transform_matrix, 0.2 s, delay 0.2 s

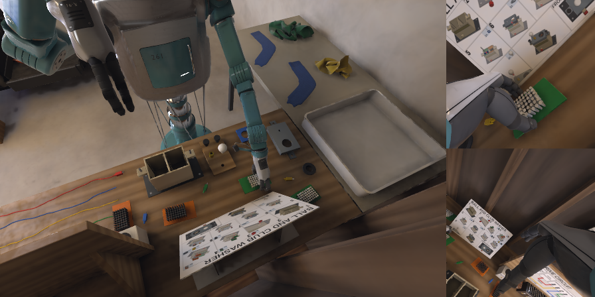R 546 -153 587, 0 0 -100, 100 0 0, 96, tips 15 -12 123, 21 106 124, 4 106 125. L 645 181 22, 0 0 -100, -100 3 0, 65, tips 15 -9 125, 21 -88 126, 4 -90 125. Base. Camera 902 -96 863, -47 20 -86, 40 92 0
right matrix: -0.001 1.000 -0.004 0.546 1.000 0.001 0.001 -0.153 0.001 -0.004 -1.000 0.587; gripper: 0.096; thumb: 0.015 -0.012 0.123; index: 0.021 0.106 0.124; middle: 0.004 0.106 0.125
left matrix: -0.032 -1.000 -0.001 0.645 -1.000 0.032 0.001 0.181 -0.001 0.001 -1.000 0.022; gripper: 0.065; thumb: 0.015 -0.009 0.125; index: 0.021 -0.088 0.126; middle: 0.004 -0.090 0.125
base: 0.000 0.000 0.000

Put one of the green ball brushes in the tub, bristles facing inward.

left matrix: -0.031 -1.000 -0.001 0.645 -1.000 0.031 0.001 0.181 -0.001 0.001 -1.000 0.023; gripper: 0.051; thumb: 0.015 -0.014 0.124; index: 0.021 -0.080 0.125; middle: 0.004 -0.077 0.125
